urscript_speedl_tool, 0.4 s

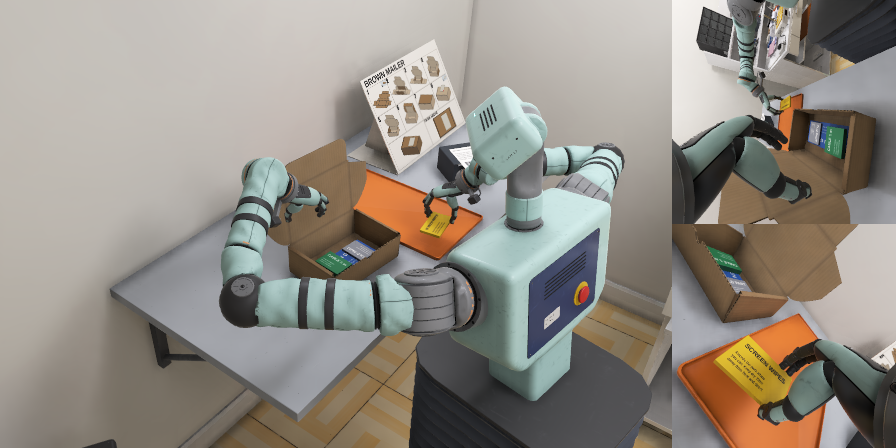R 275 1030 1460, -2 100 1, -88 -2 47, 49, tips 12 7 105, 18 68 106, 3 69 105. L -67 882 1252, -13 89 43, -94 3 -34, 57, tips 13 -4 104, 18 -74 105, 4 -74 105. Base. Camera 1098, 0 59 81, 100 0 0

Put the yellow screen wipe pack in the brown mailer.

speedl(in_tool([0.104, 0.153, -0.077, 0.01, -0.01, 0.35]), a=5) # right
rq_move(145) # right
set_thumb([0.000, 0.000, 0.000]) # right
set_index([0.000, 0.000, 0.000]) # right
set_middle([0.000, 0.000, 0.000]) # right
speedl(in_tool([-0.001, 0.001, 0.001, 0.00, 0.00, 0.00]), a=5) # left
rq_move(74) # left
set_thumb([0.000, 0.000, 0.000]) # left
set_index([0.000, 0.000, 0.000]) # left
set_middle([0.000, 0.000, 0.000]) # left
set_base([0.000, 0.000, 0.000])
